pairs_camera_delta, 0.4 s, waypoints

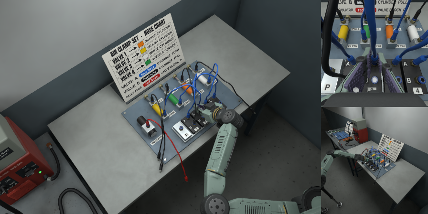R 184 1 1460, -46 -21 86, 78 -56 28, 14. Base. Camera 2236, -5 -49 -87

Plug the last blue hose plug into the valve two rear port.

position x=+0 y=+4 z=+8 rotation rx=+0.0 ry=+0.0 rz=+0.1 grip=-14 | base forward=-1 left=+0 turn_left=+0.0
